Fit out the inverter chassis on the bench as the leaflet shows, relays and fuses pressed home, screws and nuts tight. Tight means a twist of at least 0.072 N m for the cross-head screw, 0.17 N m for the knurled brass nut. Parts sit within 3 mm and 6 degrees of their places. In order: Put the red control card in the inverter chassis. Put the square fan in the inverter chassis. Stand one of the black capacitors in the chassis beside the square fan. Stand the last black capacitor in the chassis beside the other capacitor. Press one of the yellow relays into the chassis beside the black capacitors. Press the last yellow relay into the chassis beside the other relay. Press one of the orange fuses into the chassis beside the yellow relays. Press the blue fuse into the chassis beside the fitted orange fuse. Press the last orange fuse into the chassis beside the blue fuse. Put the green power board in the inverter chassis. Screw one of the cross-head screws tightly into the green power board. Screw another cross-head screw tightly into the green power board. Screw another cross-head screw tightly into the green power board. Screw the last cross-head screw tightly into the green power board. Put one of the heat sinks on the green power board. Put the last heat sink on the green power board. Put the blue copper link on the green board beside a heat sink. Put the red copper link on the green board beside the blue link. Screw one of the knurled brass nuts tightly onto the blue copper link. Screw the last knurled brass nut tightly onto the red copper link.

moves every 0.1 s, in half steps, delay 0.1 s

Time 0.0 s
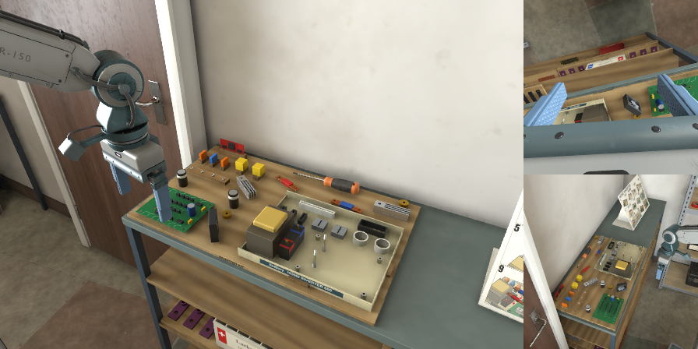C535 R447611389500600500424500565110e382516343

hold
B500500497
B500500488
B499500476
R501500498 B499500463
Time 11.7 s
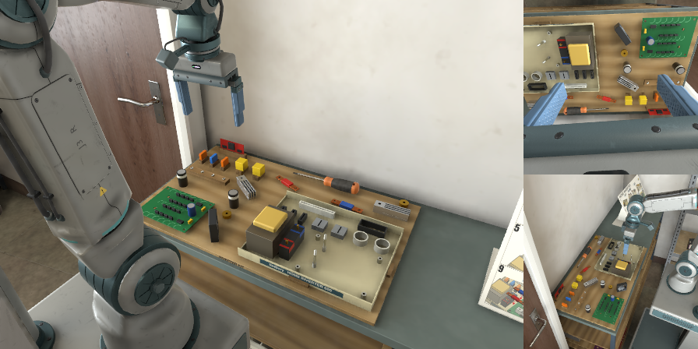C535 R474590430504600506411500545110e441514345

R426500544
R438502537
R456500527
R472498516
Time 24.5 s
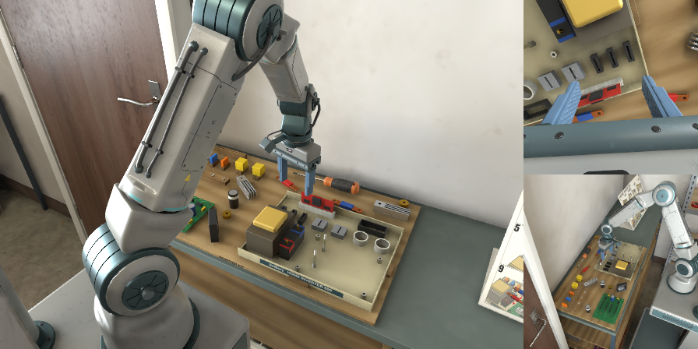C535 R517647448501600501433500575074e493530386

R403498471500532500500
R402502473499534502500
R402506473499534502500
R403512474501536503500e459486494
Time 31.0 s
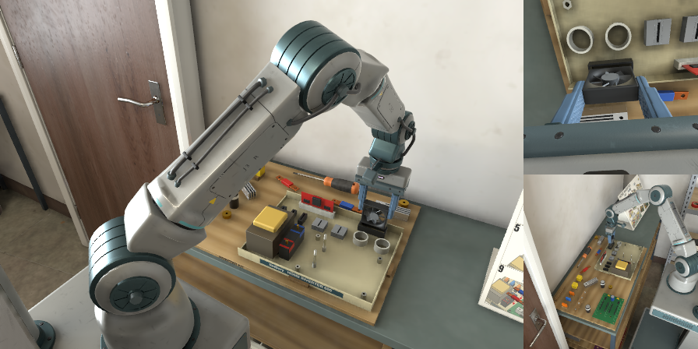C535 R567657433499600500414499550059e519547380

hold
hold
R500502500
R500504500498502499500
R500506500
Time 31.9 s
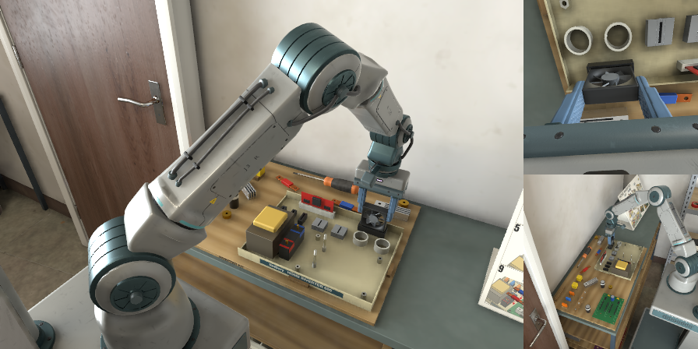C535 R567659433500600500414500551059e519548381

R498504499
hold
hold
hold
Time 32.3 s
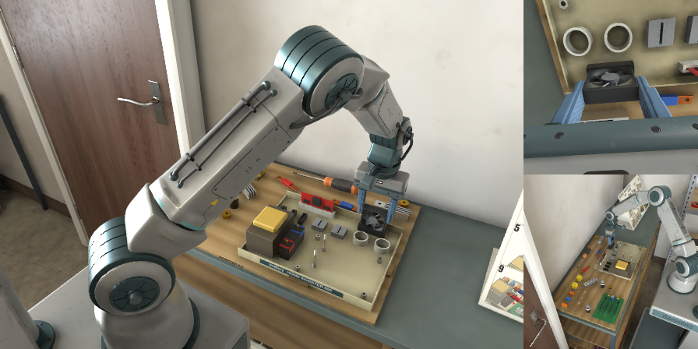C535 R567660433500600500414500551059e520549381

R502506501
R502514501
R502516501
R500512500
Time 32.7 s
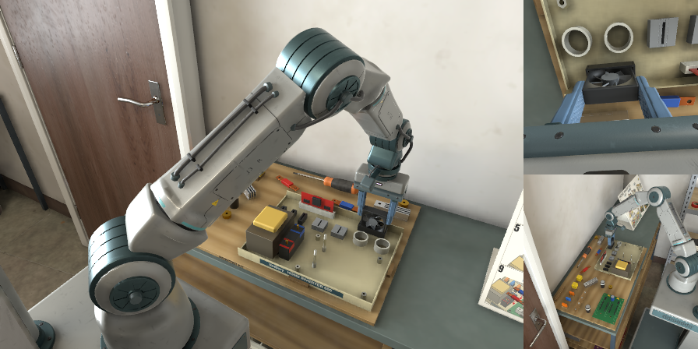C535 R567662433500600499414500551059e521550381

hold
R500502500
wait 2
R500500500500500500514
R500500500500500500511
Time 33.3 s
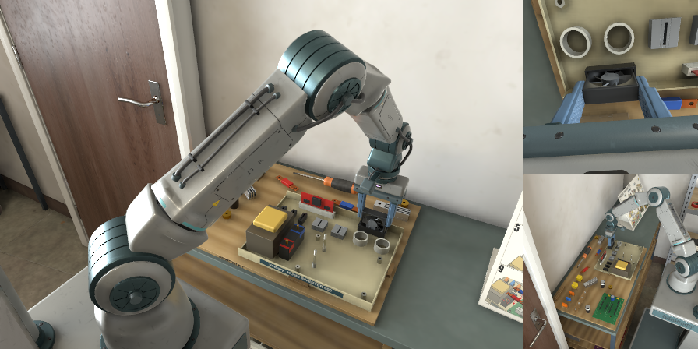C535 R567663433500600500414500551059e521550382

hold
hold
hold
hold
R499480502
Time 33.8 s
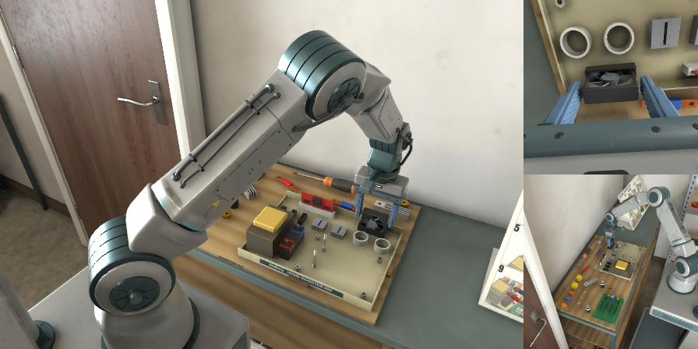C535 R567663433500600500414500551070e521550382

R498458503
R485438505
R466432510500502500472
R436444520
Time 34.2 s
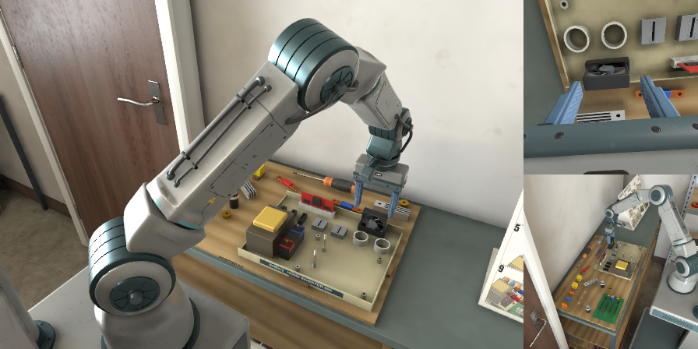C535 R565653434500600500414500551067e518546380

R412464529500502500500
R402480534
R399490535
R399498532499502502500
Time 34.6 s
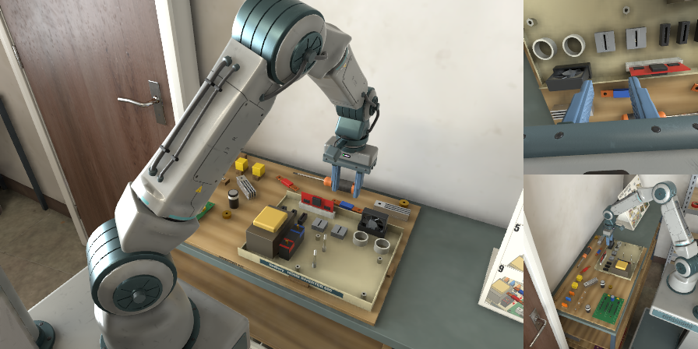C535 R546646441500600500415500552042e507537381

R400500530
R400500530502502501500e462482512
R400500530e462484512
R401498529500502500500e462486517
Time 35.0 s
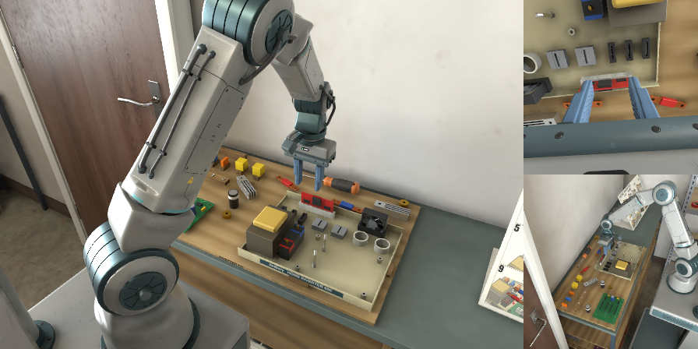C535 R524646447500600500416500554042e498532385

R401496531
R400502533499502502500
R399508532
R401518531500502500500
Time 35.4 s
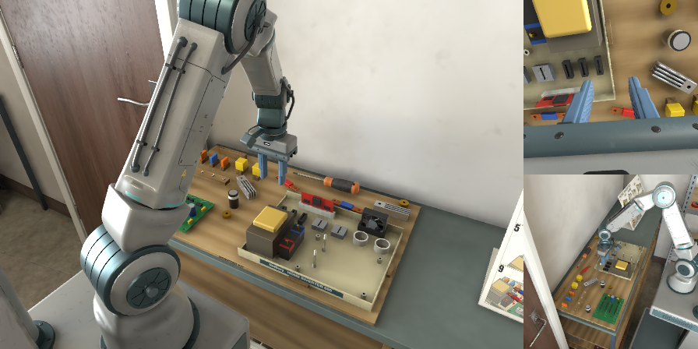C535 R503646454500600500416500555042e489529390

R407528530
R422540525502502501500
R436546520
R456538511
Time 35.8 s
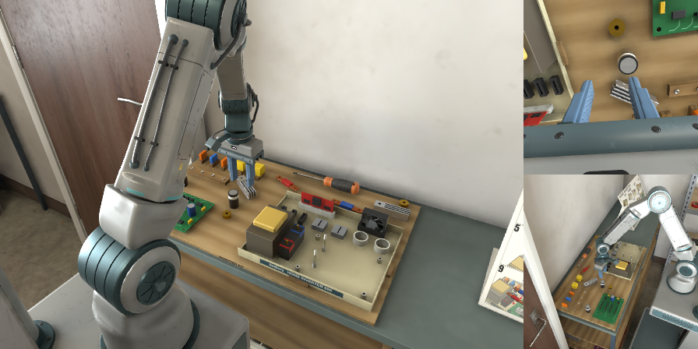C535 R484653460500600500417500556042e483531398

R474524505
R490510501
R497502501
hold
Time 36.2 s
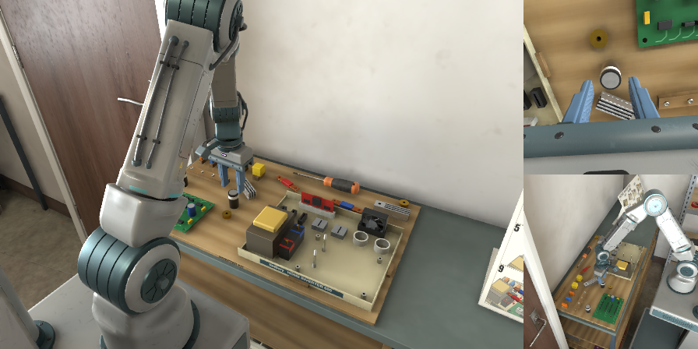C535 R479658462500600500417500556042e481533403

hold
R500520500
R498538499499500502500
R498542499
R499534497
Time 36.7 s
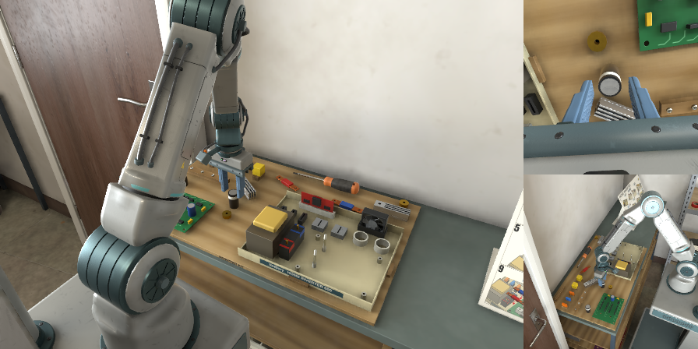C535 R479663462499600500417499556042e482535405

R499520497
hold
hold
hold
R500500500500500500460
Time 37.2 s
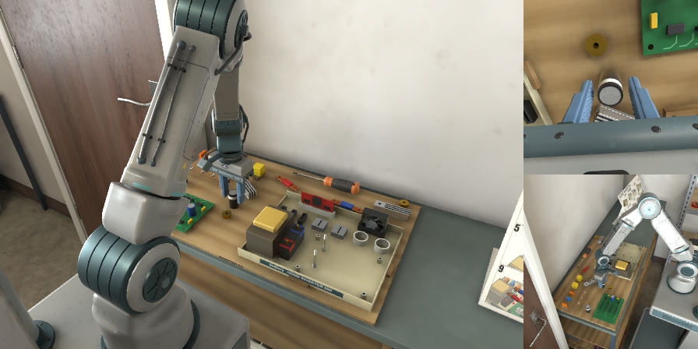C535 R479667461499600500417499556042e482538408

R500500500500500500460
R500500500500500500470
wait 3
R500490500
R500480500
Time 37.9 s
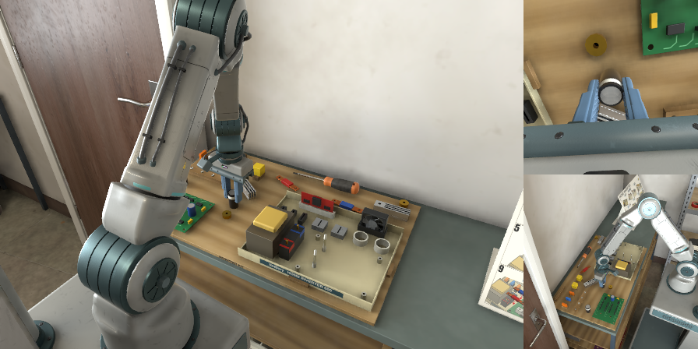C535 R479667461499600500417499556026e482538408

R500476500
R500478500
R500486500
hold
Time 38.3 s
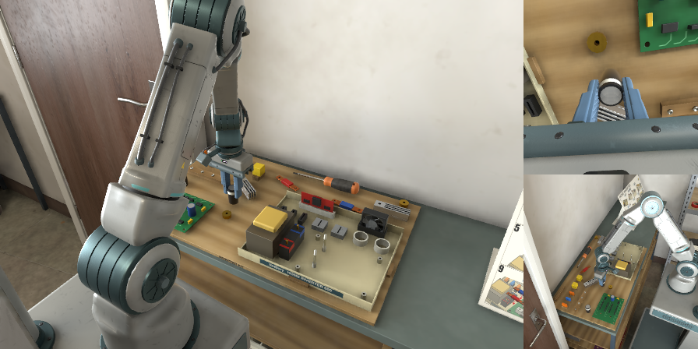C535 R479662461499600500417499556026e482535405

hold
hold
R511484493
R525466485
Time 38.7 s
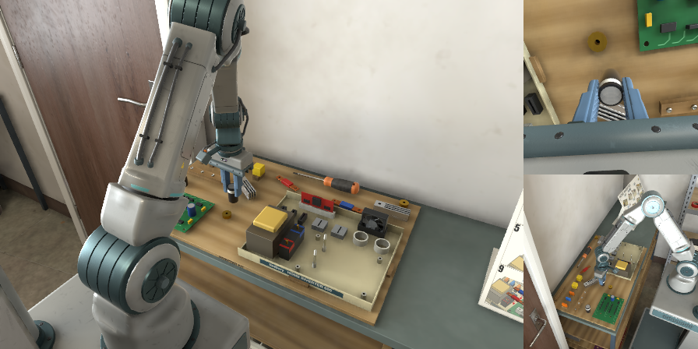C535 R480660461499600500417499556026e482534404

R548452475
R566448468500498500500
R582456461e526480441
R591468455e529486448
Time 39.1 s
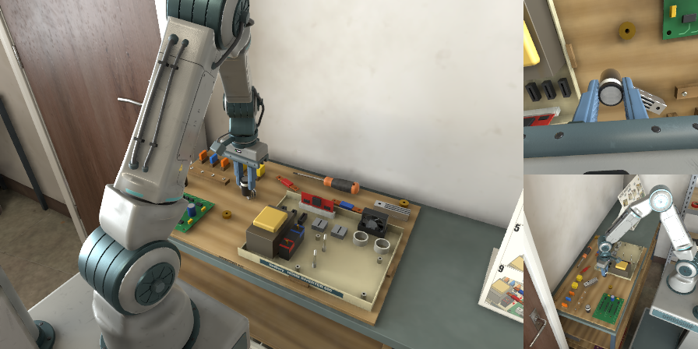C535 R491651455499600500417499555026e484530396

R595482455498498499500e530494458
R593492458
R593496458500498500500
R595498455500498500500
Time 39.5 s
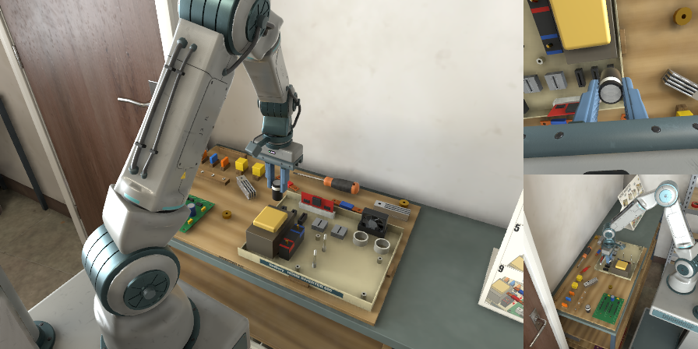C535 R511648446499600500416499554026e490529386

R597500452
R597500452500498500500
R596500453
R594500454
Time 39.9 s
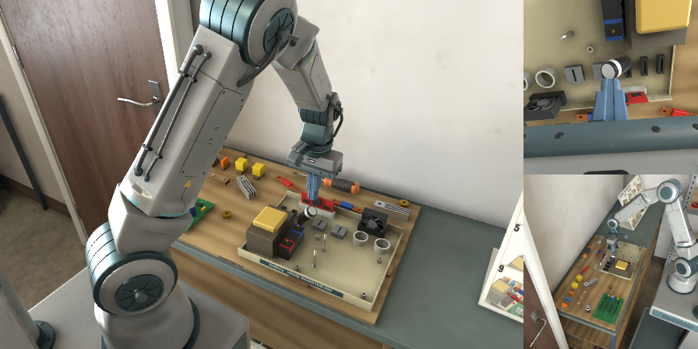C535 R532647436499600500415499553000e498530380

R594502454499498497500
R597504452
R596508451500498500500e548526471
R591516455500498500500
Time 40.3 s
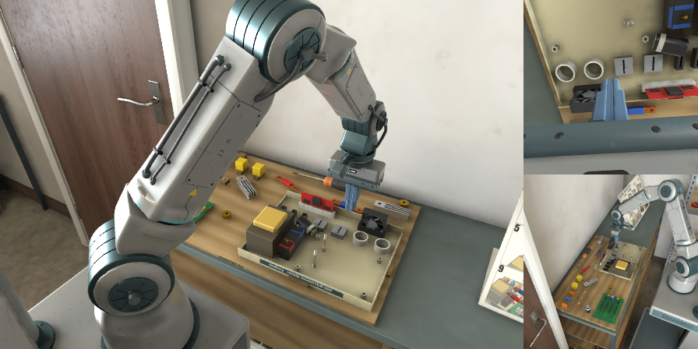C535 R552648425499600500415500552000e506534375

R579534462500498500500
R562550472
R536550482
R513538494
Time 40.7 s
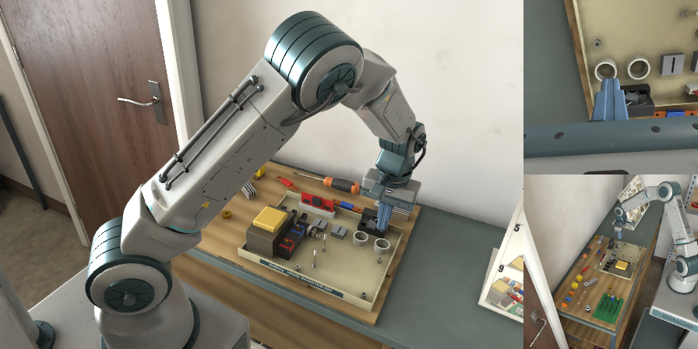C535 R568656418499600500414499551000e517542371

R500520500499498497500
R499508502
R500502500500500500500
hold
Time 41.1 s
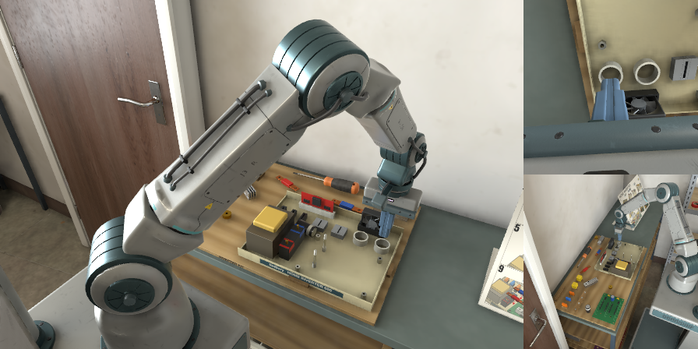C535 R568660417500600500414500550000e519545372

R500496500
R497478501
R491458504500500500540
R464448513500500500540
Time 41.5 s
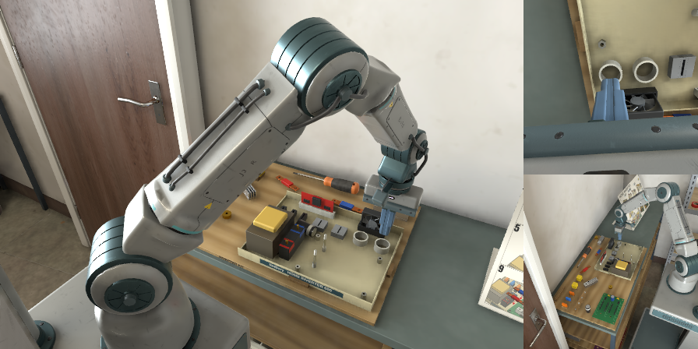C535 R568657417499600500414500551003e519544371

R435452526500500500540
R415468535500500500540
R406488539500500500540
R402502541500500500530
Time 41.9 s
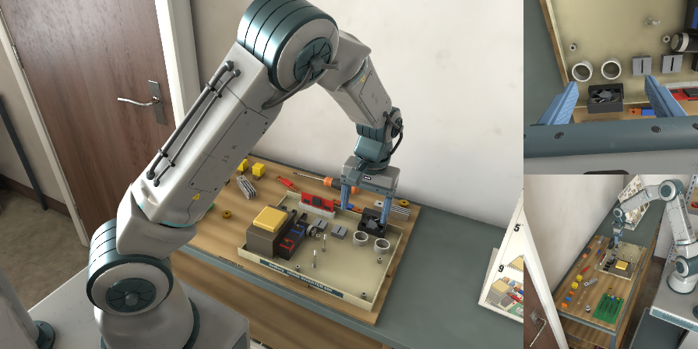C535 R554649423500600500414500551095e509536372

R402506541e465482519
R410508536
R425512527
R447510522
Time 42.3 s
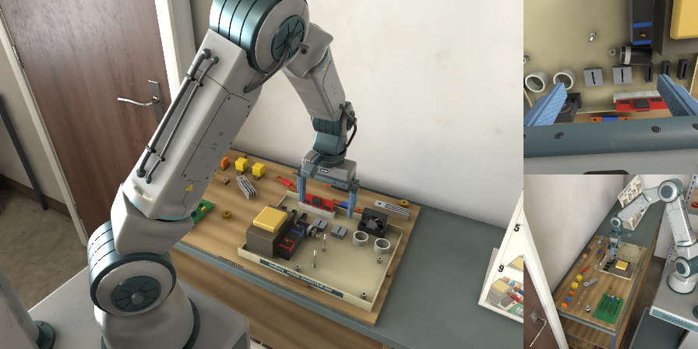C535 R534650432500600500414500551110e501531377

R468508514
R487506506
hold
R500500500
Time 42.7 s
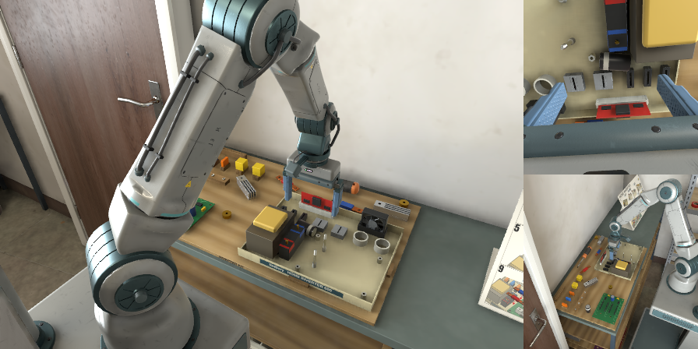C535 R528652434500600500414500551110e499531380

hold
R500502500500500500460
R498514499500506500460
R497528498500512500460
R495540497500518500478
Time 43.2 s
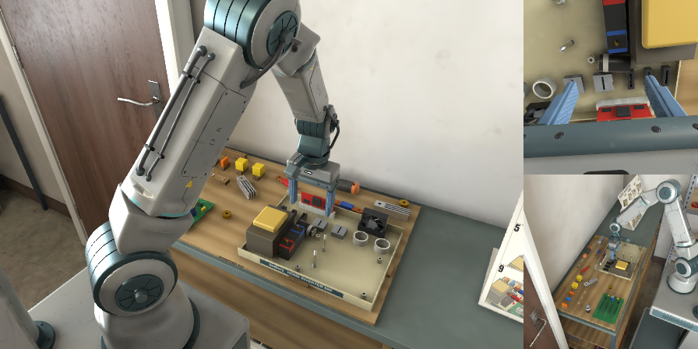C535 R528654434500600500415500553070e499531380

R493546496500520500500
R492538498500516500500
R494526499500510500500
R498512499
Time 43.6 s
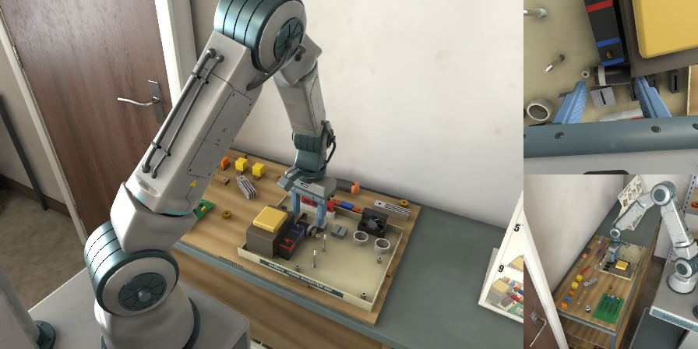C535 R526662434500600500423500563058e501534385

hold
hold
hold
R497512501
R497522501500498500500
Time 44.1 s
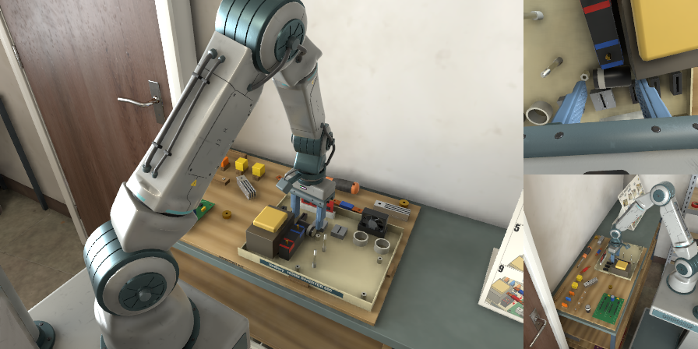C535 R526663433500600500423500564058e502535386

R499524502500496500500
R500518500500496500500
R500510500
R500504500
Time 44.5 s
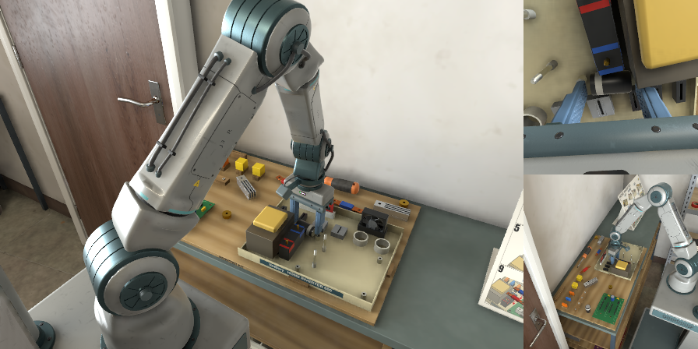C535 R526668434499600500422500562058e503537388

hold
hold
R500500500500500500460
R500500500500500500460
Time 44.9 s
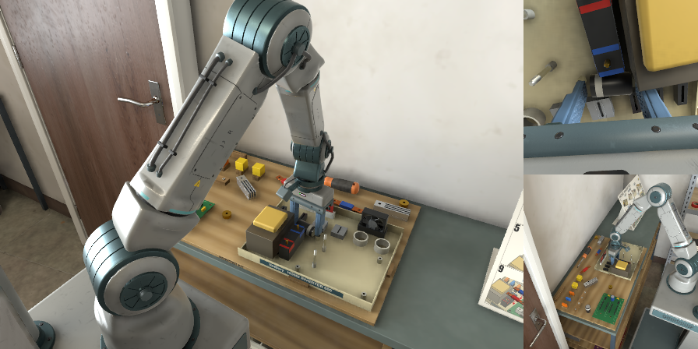C535 R526669434499600500422500562056e504538389

R500498500500500500460
R500498500500500500490
R500500500500500500490
R500500500500500500490
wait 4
R500486500
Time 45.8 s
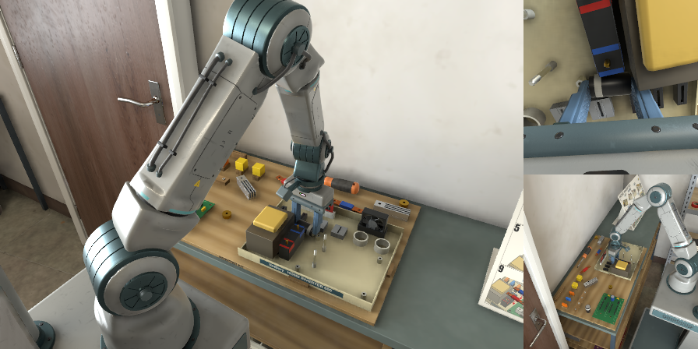C535 R526668434499600500422500562047e504538389

R500472500
R501458498
R504450498
R501454498
